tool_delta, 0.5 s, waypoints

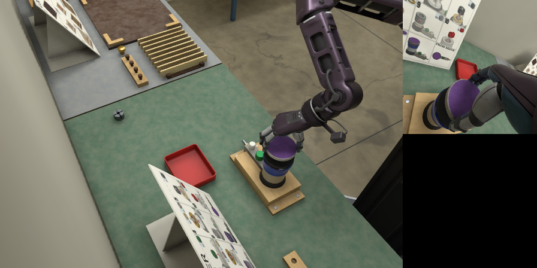R 198 682 508, 0 100 0, -100 0 10, 69, tips 13 -3 105, 20 79 105, 5 80 105, -8 35 47, -18 35 43. Base. Camera 861, 0 78 63, 100 0 0

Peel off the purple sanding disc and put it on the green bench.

R432546500500500498485t501523500i499488500m500489499r499501499l500500500 B500500500
